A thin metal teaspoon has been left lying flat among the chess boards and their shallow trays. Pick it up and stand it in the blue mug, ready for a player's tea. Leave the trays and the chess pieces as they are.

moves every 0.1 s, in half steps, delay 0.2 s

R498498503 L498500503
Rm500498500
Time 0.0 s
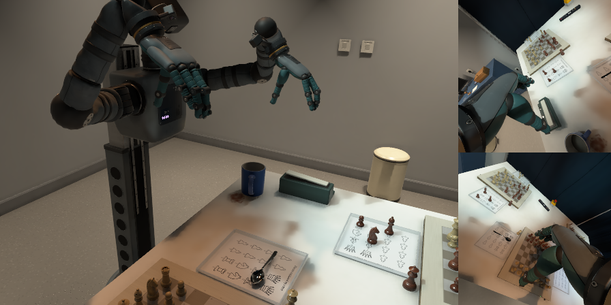C522 R477543418500600498588499452096t515488623i521606624m504606625r487607622l472604602e418549426 L544558490500600501413500549096t515512623i521394624m504394625r487393622l472396602e528547559

Ri498500500m500481499r500489501l500498501
Ri496500500m500456485r500458494l502476507
Ri495500500m502445462r502437467l506446496
Rm502459456r503449447l507439468
R501500503i498500500m502482469r502476457l505461455
Rl501488464
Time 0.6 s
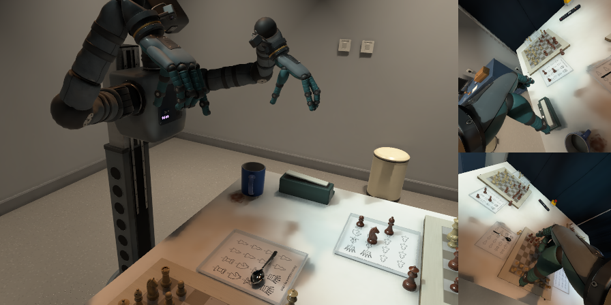C522 R477542418500600498588499452076t515488623i517605624m505553599r488550603l476563606e418549426 L544558490500600501413500549096t515512623i521394624m504394625r487393622l472396602e528547559

Rm500499494r500500496l500500486
Ri500499500m500500495r500501495l500501494
R508510505t500506501i500494501
R523526508t500511501i500489501e491506499
R542548508t500512501i500486498
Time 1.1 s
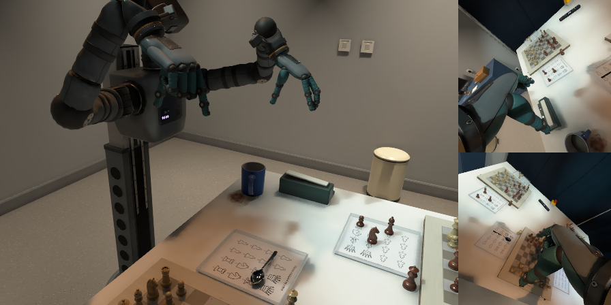C522 R477543418500600498588499452071t515488623i516604624m506543575r490540568l478538561e418549426 L544558490500600501413500549096t515512623i521394624m504394625r487393622l472396602e528547559

R561570506t500511499i499486492
R569580507t500511494i500486485
R567578510t500513485i501488485
R565578513t500511484i501490491 L500498504
R566580516t500509488i501490497
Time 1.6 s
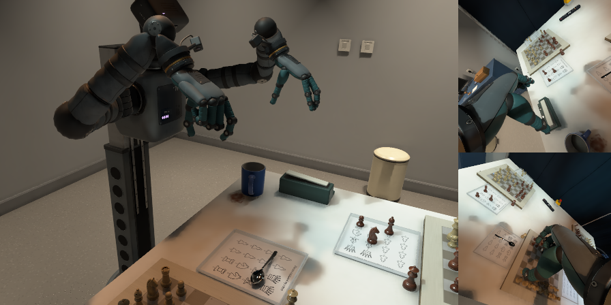C522 R492560419499600498588500452040t515507621i515580614m506544574r490540567l478539560e419554425 L544558490500600501413500549096t515512623i521394624m504394625r487393622l472396602e528547559

R566580516498500496500t501511495i500495500
R566584516t502510498i501495500
R564586515t501506500i500499500
R562588511t500501499i501494498m500500499r500500498l501501498
R557590508t499496500i500497500m500500501r500500499l501500500
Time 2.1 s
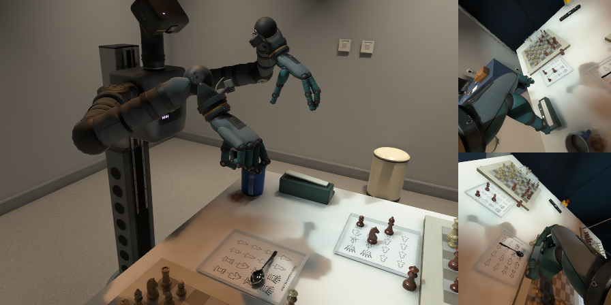C522 R511583423500600498588499452017t517524607i517569608m506544574r490540567l478539560e427563425 L544558490500600501413500549096t515512623i521394624m504394625r487393622l472396602e528547559

R551592509498502499500t500501500m500500501
R544592509t501503500m500500501r500500501
R538596510
R534600510t501503499i501495498m500500499r500501500l500500499
R528604508t501508497i502490496m500500497r500500497l500500498
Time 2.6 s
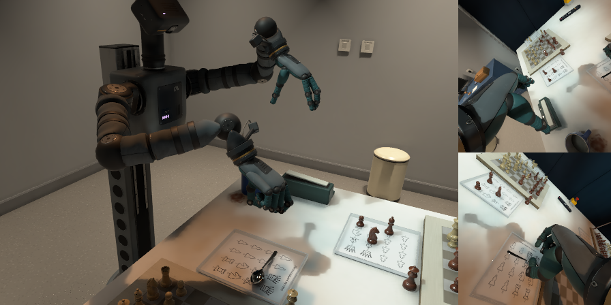C522 R526609425500600497588498452014t517526606i517566608m506543574r490540566l479539560e436573428 L544558490500600501413500549096t515512623i521394624m504394625r487393622l472396602e528547559

R518592505t500501500i500498500m500501500r500500499l500500499e515536517
R507572500i499504501m500500501r500500501l500500501e510522511
R501548498i499506502e503518509
R499532502
R498516503
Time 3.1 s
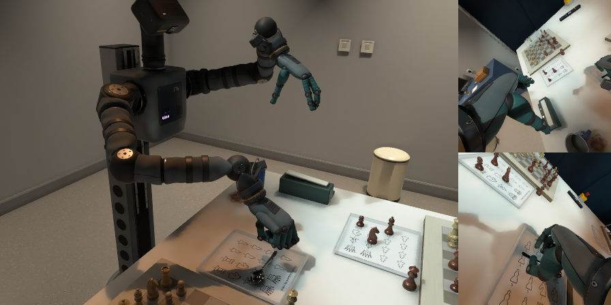C522 R531634426500600497588498452010t518529606i518564607m506544574r490540566l479539559e441583432 L544558490500600501413500549096t515512623i521394624m504394625r487393622l472396602e527547559

hold
hold
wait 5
R498498503
R497500505498500499500
R494504506
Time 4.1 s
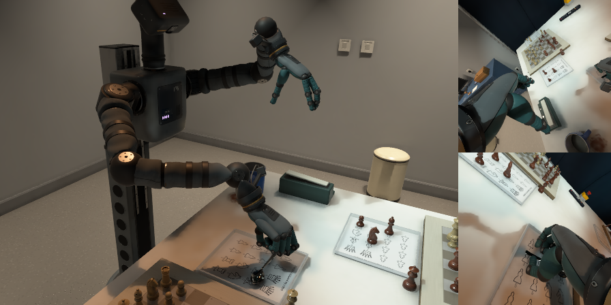C522 R531637426501600497587498452011t517528606i518566608m506543574r490540566l479539560e441585433 L544558490500600501413500549096t515512623i521394624m504394625r487393622l472396602e528547559

R494508506
R495508504
R498506503
R499506502
R499506502
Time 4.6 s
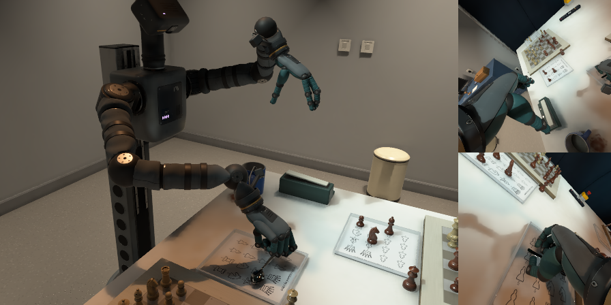C522 R531639427501600496587497452011t517528606i518566608m506543574r490540566l479539560e440586433 L544558490500600501413500549096t515512623i521394624m504394625r487393622l472396602e528547559

R499506502
R499506502
R499506502
R499506502
R499498502
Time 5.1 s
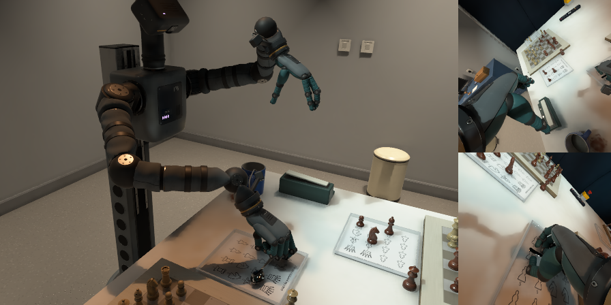C522 R531641427501600496587497452011t517528606i518565607m506543574r490540566l479539560e440587434 L544558490500600501413500549096t515512623i521394624m504394625r487393622l472396602e528547559

R498498503500500500500
hold
hold
hold
hold
hold
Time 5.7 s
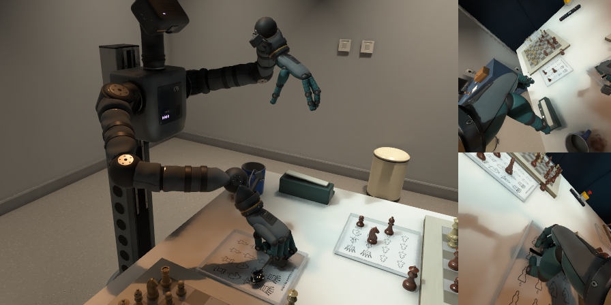C522 R531641427502600496587497452011t517528606i518566608m506543574r490540566l479539560e440587434 L544558490500600501413500549096t515512623i521394624m504394625r487393622l472396602e528547559

Rt500505500i500495500
R499500502
R499502502
Ri501495500
Rt500501500
Rt500502500i500496500
Rt500503501i500496501
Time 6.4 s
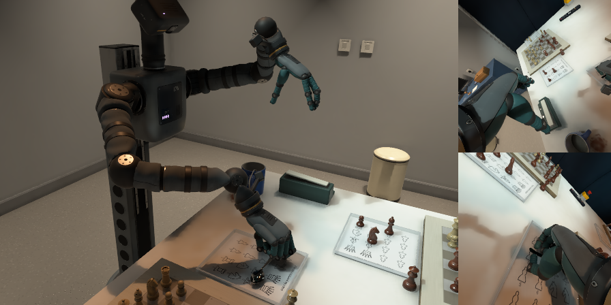C522 R531641427502600496587497452004t517533606i518560607m506543574r490540566l479539560e440587434 L544558490500600501413500549096t515512623i521394624m504394625r487393622l472396602e528547559

Rt500503501i500496501
Rt500503500i500496500
Rt500501500
R499498502500500500500t500501498i500498498r500500499l500500499
R499496502t501503497i501496497m500500497r500500497l501500497
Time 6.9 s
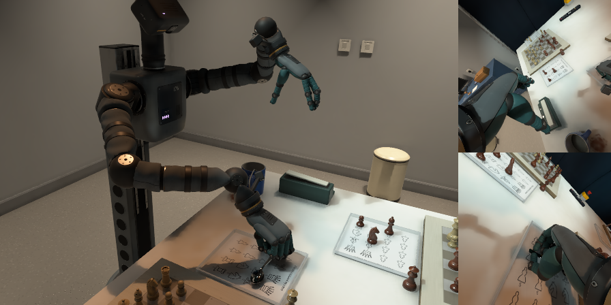C522 R531641427502600496587497452000t517536607i519555608m506543574r490540566l479539560e440587434 L544558490500600501413500549096t515512623i521394624m504394625r487393622l472396602e528547559

R496490502t501504497i501495497
R496480502m500500497r500500497l501501497
R498474503t500505498m500500497r500500497l501501497
R498464503m500500497r500500497
R496450502m500500497r500500497l500500498
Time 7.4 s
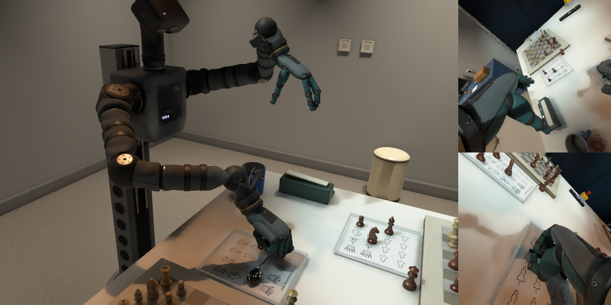C522 R531639427502600497587497452000t518535606i519554607m506543571r490540563l479539557e440586433 L544558490500600501413500549096t515512623i521394624m504394625r487393622l472396602e527547559

R496458502m500500497r500500497l500500498
R498480503
Rm500500497r500501497l500501498
hold
hold
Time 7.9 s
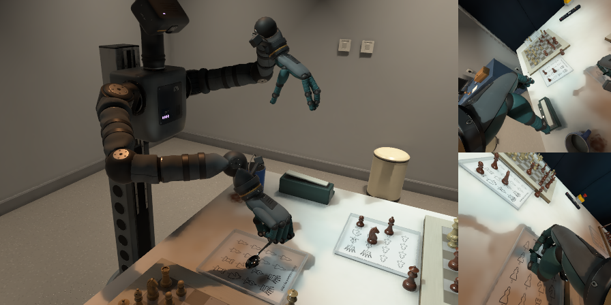C522 R530630427502600496587497452000t518535606i519555607m506543566r490540559l479540553e439583432 L544558490500600501413500549096t515512623i521394624m504394625r487393622l472396602e528547559

Ri501495498m500501498r500501499l500501499
hold
hold
Rm500501499r499501499
hold
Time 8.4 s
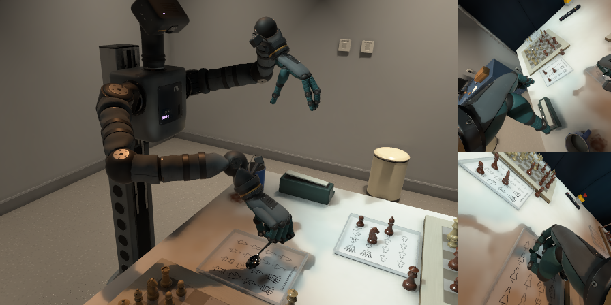C522 R530630427502600497587497452000t518535606i519554608m506544563r490542557l478542551e439583432 L544558490500600501413500549096t515512623i521394624m504394625r487393622l472396602e528547559

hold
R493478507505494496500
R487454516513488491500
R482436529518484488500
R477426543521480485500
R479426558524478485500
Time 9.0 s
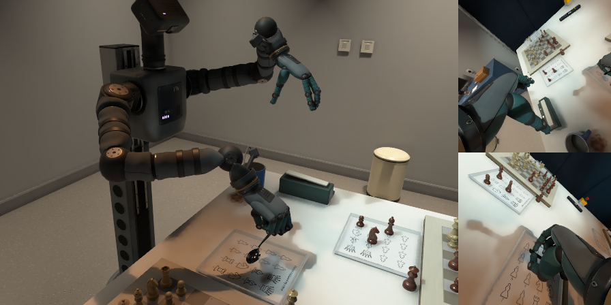C522 R529625429505600501589496455000t518535606i519554608m506545562r490542556l478542551e436582430 L544558490500600501413500549096t515512623i521394624m504394625r487393622l472396602e528547559

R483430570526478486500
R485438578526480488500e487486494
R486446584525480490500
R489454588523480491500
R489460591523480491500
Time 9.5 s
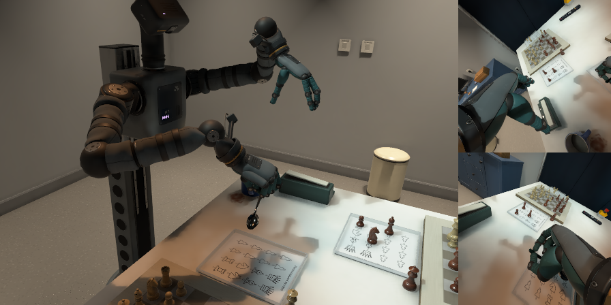C522 R524604448516595528596491474000t518535606i519554608m506545562r490542556l478542551e428577427 L544558490500600501413500549096t515512623i521394624m504394625r487393622l472396602e528547559

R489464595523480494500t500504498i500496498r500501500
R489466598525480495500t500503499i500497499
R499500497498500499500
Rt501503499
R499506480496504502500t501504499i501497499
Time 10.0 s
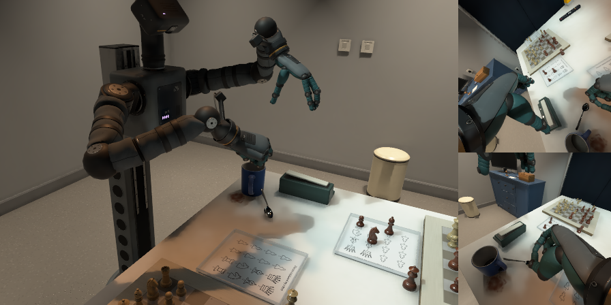C522 R521594472516586549599488489000t518539605i519550606m506545562r490543556l478542551e429579428 L544558490500600501413500549096t515512623i521394624m504394625r487393622l472396602e528547559

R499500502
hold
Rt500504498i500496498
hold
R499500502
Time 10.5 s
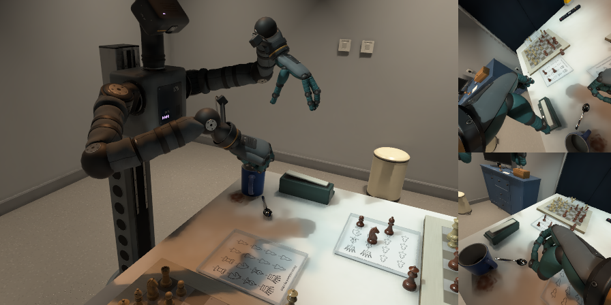C522 R521596466516588544598489485000t518539606i520550607m506545562r490543556l478542551e428578428 L544558490500600501413500549096t515512623i521394624m504394625r487393622l472396602e527547559

R503512509494498501500t500502499i500499499m500500502r500500501l500500501
R511532519487496501500t500496501i499507500m500499505r500498504l501499504
R519550529479492503500t500491501i498514501m500499509r500498508l501498507
R526564538470490507500t500489502i498514501m500499505r500499505l500499504
R524568540467488507500r500500502
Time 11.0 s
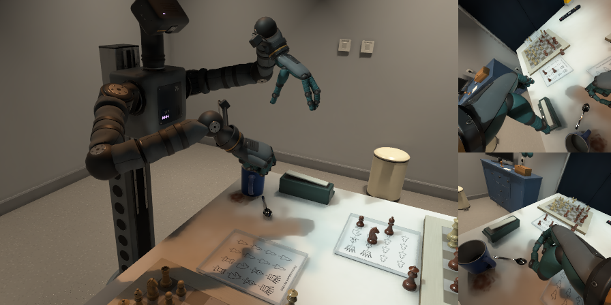C522 R523601468514591538599489488000t517538606i519554607m506544566r490542559l478541554e430579428 L544558490500600501413500549096t515512623i521394624m504394625r487393622l472396602e528547559

R523566538465486506500t500496500m500500502r500500502l500500502
R518566535465486506500t500499499m500500505l500500502
R515568536465488506500
R512572529473492504500r500500502l501500501
R509578523484494502500e524526525
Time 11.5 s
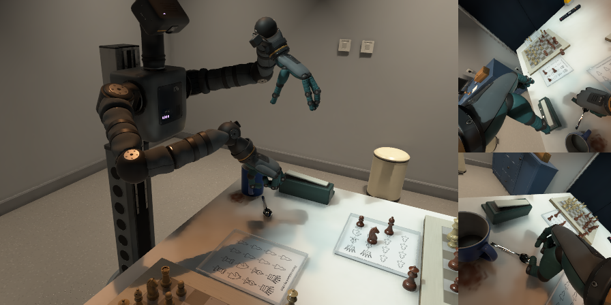C522 R529621477505599509600495504011t517528606i517566608m506543573r490541564l478540558e444584434 L544558490500600501413500549096t515512623i521394624m504394625r487393622l472396602e527547559

R506572513493496500500r500499501l501499501e511524519
R503554507
R500534504
R496520502
R497510501
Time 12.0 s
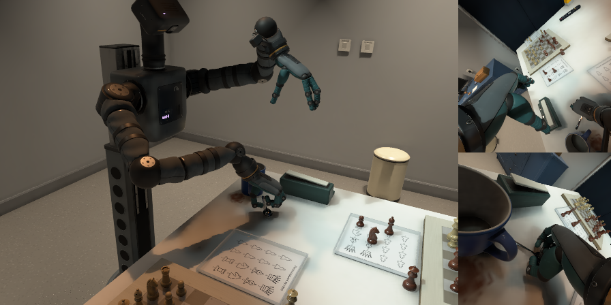C522 R532640481503600498600497508011t517528606i517566608m506544574r490540566l479539560e450591440 L544558490500600501413500549096t515512623i521394624m504394625r487393622l472396602e527547559

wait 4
R497498501
hold
hold
R497496498499500502500t500501500i500499500
R497492498t500505500i501495500
R498494492
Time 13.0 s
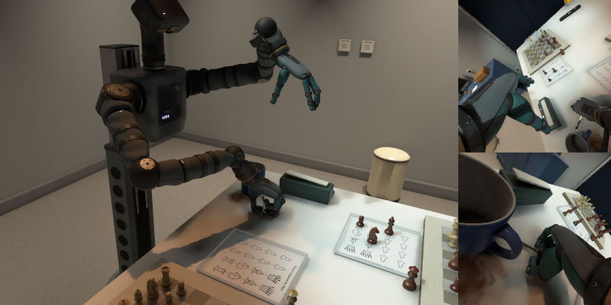C522 R531641481503600498600497508011t517528606i517566608m506544574r490540566l479539560e449592441 L544558490500600501413500549096t515512623i521394624m504394625r487393622l472396602e528547559

R498496484i501495500
R498498473i500496500
R498498463t500501500
R498498456t500502500
R500498452t500501499i500497498
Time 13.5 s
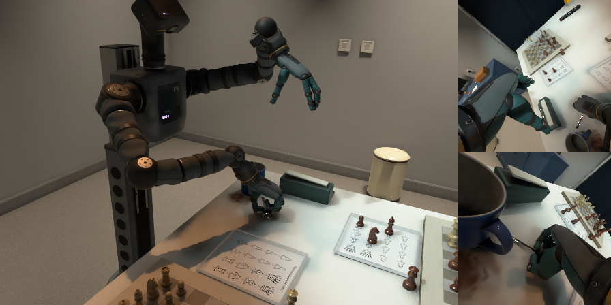C522 R531640477503600498600498508004t518533606i518560608m506544574r490540566l479539560e448591439 L544558490500600501413500549096t515512623i521394624m504394625r487393622l472396602e528547559

R501498453t500505497i501493496m500500497r500500497l500500498
R500498460t500501500i500501500m499500500r500501500l500500499
R500500467i500500501
R500500474t500503499i500498499m500500498r500501499l500500499
R499498483t500501499i500498499r500500497l501500497
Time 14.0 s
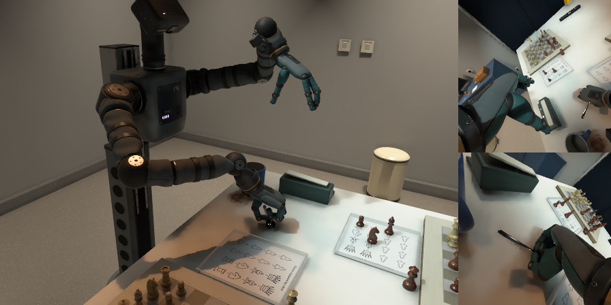C522 R532640464503600498600498508000t518537605i519555606m506544573r490540564l479539558e444588436 L544558490500600501413500549096t515512623i521394624m504394625r487393622l472396602e528547559

R500498493t500501500i500500499r500500497
R499498497i500499501m500500497r500500497
Rl500501499
Ri500499501
hold
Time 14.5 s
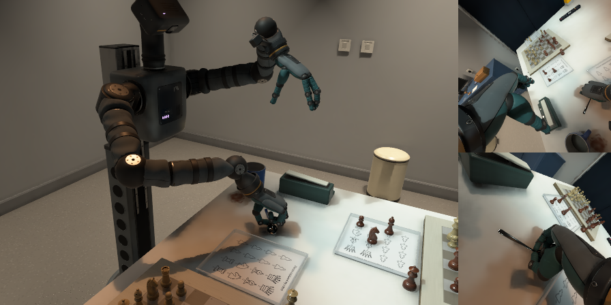C522 R532640460503600498600498508000t517537605i519556606m506544571r490541563l479539556e443588435 L544558490500600501413500549096t515512623i521394624m504394625r487393622l472396602e528547559

Rm500500501r500500501l500500501
Rm500500502
Rr500500502l500499502
R498502503m500500502
Rt500499500m500500502r500500502
Rl501500501
hold
Rm500500501
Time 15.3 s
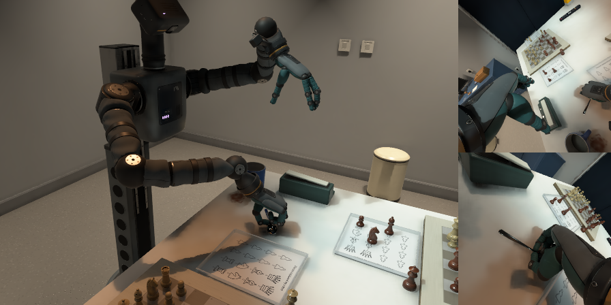C522 R532640460503600498600498508000t517537606i519555607m506543571r490541563l478539557e443588435 L544558490500600501413500549096t515512623i521394624m504394625r487393622l472396602e528547559

R499498502i500501500l500500501
Rt500497501i499505501m500500501r500500501
Rt500493501i499509501m500500502l500500501
Rt500492502i499509500r500499501l500500501
hold
Rt500498500r500500501
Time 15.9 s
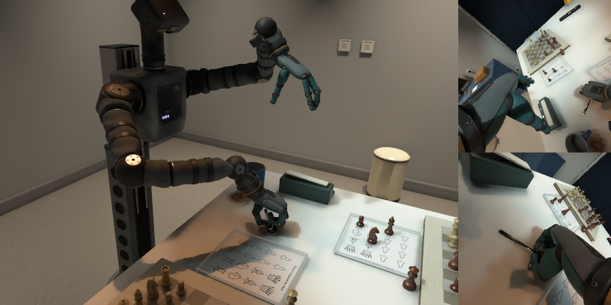C522 R532640460503600498600498508003t517533606i518560608m506543573r490541565l479539559e443588435 L544558490500600501413500549096t515512623i521394624m504394625r487393622l472396602e528547559

Rt500500499
hold
R498494503
R499484509
R498478525
R498480551
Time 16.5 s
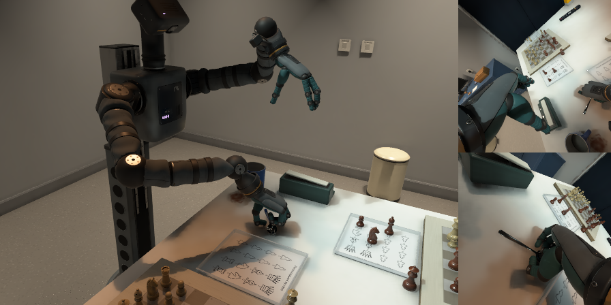C522 R532640460503600498600498508011t517529607i518566608m506543574r490540566l479539559e443588435 L544558490500600501413500549096t515512623i521394624m504394625r487393622l472396602e528547559

R497486567e524500511
R497494572
R498502558
R497508538
R497508519
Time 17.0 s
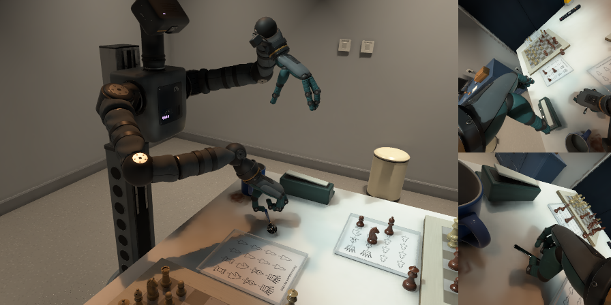C522 R532636473503600498600497508011t517529607i518566608m506543574r490540566l479539559e448588437 L544558490500600501413500549096t515512623i521394624m504394625r487393622l472396602e527547559

R497504508
hold
hold
R497500501
R494504501
R493508500
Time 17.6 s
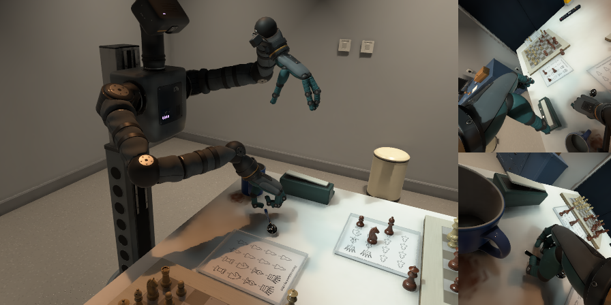C522 R532637479503600498600498508011t517529607i518566608m506543574r490540566l479539559e449589439 L544558490500600501413500549096t515512623i521394624m504394625r487393622l472396602e527547559

R494510501
R494510501
R496510502
R497510501
R497510501
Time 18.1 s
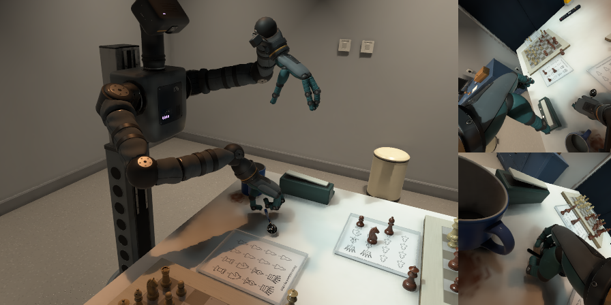C522 R530640479503600498600498508011t517529607i518566608m506543574r490540566l479539559e448591439 L544558490500600501413500549096t515512623i521394624m504394625r487393622l472396602e527547559

R496508502
R496506502
R499508502
R499498502
hold
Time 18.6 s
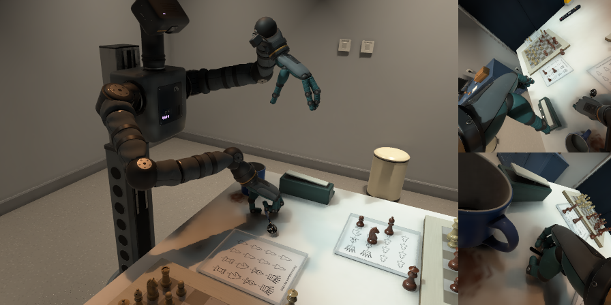C522 R530642479503600498600497508011t517529606i518565607m506543574r490540566l479539559e448592440 L544558490500600501413500549096t515512623i521394624m504394625r487393622l472396602e527547559

Rt500499500
hold
hold
hold
R499500502t500503500i500497500
Rt500505500i500495500
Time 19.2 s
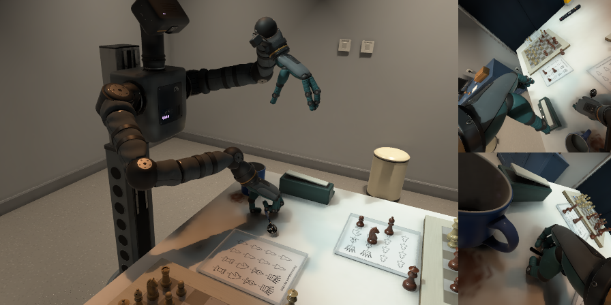C522 R530642479503600498600498508011t517528606i518566608m506543574r490540566l479539559e448592440 L544558490500600501413500549096t515512623i521394624m504394625r487393622l472396602e527547559

hold
Ri500495500
Rt500502500i500495500
Ri500495500
Rt500502500i500495500
Rt500503500i500495500
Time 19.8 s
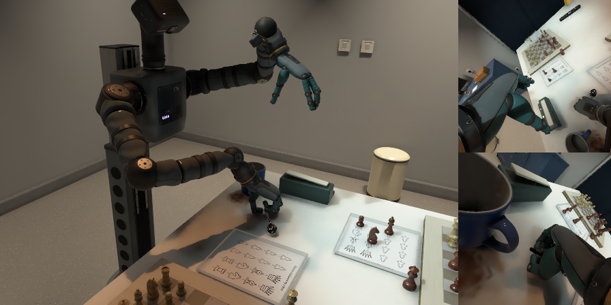C522 R530642479503600498600498508003t517533606i518559608m506543574r490540566l479539559e448592440 L544558490500600501413500549096t515512623i521394624m504394625r487393622l472396602e527547559

Rt500503500i500495500
Rt500499500i500499500
Rt501501498i501498498m500500499r500500499
R497502501t501503497i501497497m500500497r500500497l501500497
Ri501498499
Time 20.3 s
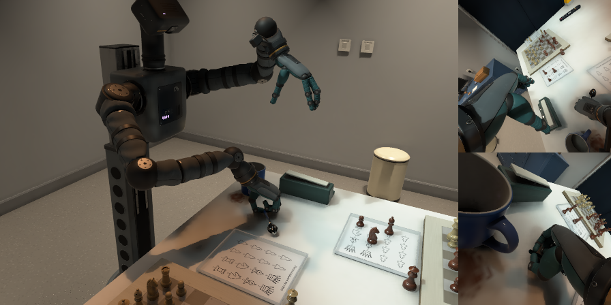C522 R530642479503600498600497508000t517535607i519554608m507543574r490540566l479539559e448592440 L544558490500600501413500549096t515512623i521394624m504394625r487393622l472396602e527547559

Rt500504498i500497499m500500497r500500497
R499502502m500500497r500500497l500500498
Rm500500497r500500497l500500498
Rm500500497r500500497l500500498
Rm500500497r500500497l500501498
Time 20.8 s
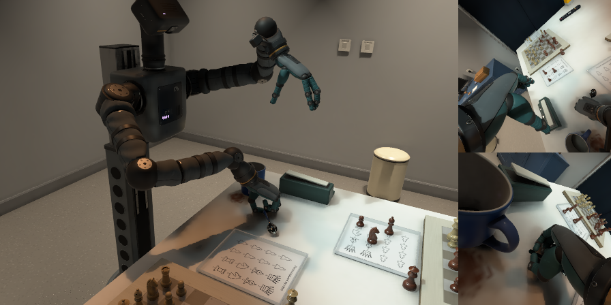C522 R530642479503600498600498508000t517535606i519553607m507543570r490540562l479539556e448592440 L544558490500600501413500549096t515512623i521394624m504394625r487393622l472396602e527547559

hold
Rm500501498r500501498l500501498
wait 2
R499492502t501505498m500501498r499501499l500501499
R499486502i501496499
R500478500t501506497
